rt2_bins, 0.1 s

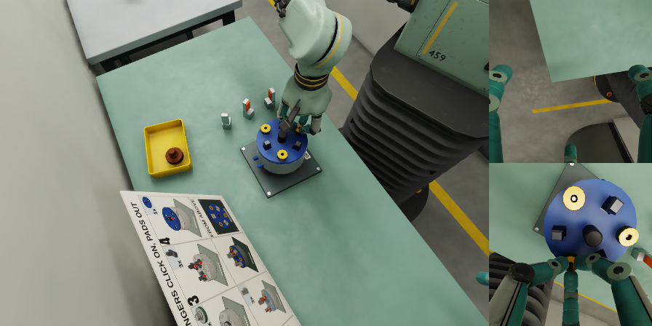R 408 -174 138, 0 0 -100, -30 -95 0, 9, tips 0 -11 146, 12 7 146, -11 7 146. L 486 304 217, 0 0 -100, 0 -100 0, 142, tips 0 82 147, 71 -41 147, -71 -41 147. Base. Camera 731 3 689, -28 -34 -90, -68 73 -6

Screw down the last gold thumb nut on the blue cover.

0 128 128 128 128 128 85 255 128 128 128 128 128 128 128 128 128 128 128 128 128 128 128 0 128 128 128 128 128 128 128 128 128 128 128 128
